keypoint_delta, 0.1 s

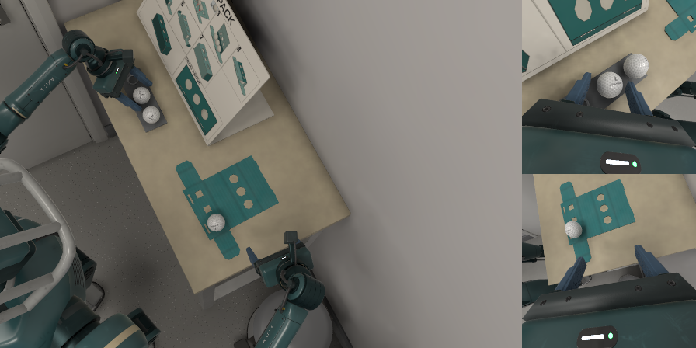R 136 1391 255, -26 77 58, 92 1 40, 88. L -182 1448 641, 61 76 -22, -32 -1 -95, 62. Base. Camera 1478, 8 95 29, 100 -8 0

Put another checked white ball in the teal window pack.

R500500500 L500499500508501524492500477 B500500500
